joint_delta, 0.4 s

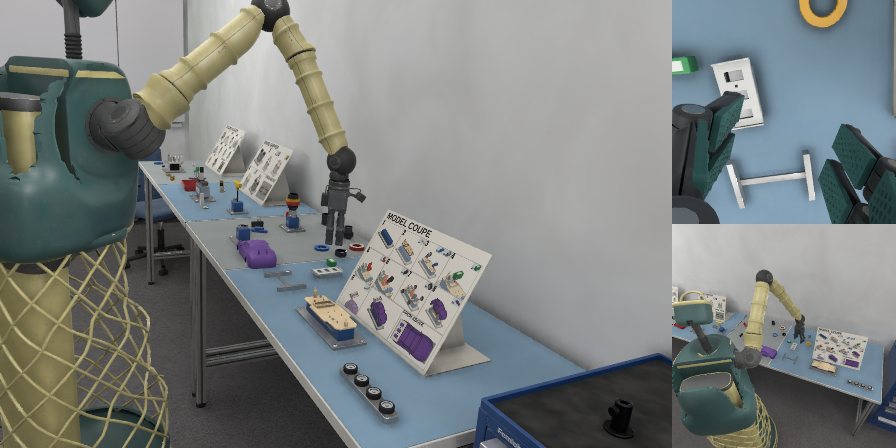R joints 136 13 -44 119 47 -31 -29, 475 -612 1000, -2 3 -100, -83 -55 0, 70. Torso joints 754. Base. Camera -867 -1480 1472, 81 52 -26, 55 -83 6

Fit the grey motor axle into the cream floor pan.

R463505547429460497437500 B500500500
